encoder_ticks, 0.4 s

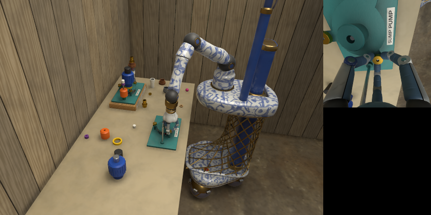R joints -32 52 22 100 -32 34 -70, 376 354 71, 0 0 -100, -80 60 0, 19, tips 0 -16 147, 17 8 146, -15 9 146. Torso joints 594. Base. Camera 293 1491 1042, 10 -81 -57, -99 -14 3
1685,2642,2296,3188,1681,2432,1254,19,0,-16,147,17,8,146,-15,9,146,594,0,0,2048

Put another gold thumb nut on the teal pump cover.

1582,2620,2158,3187,1883,2396,1687,4,0,-2,141,0,1,137,0,-1,137,593,0,0,2048
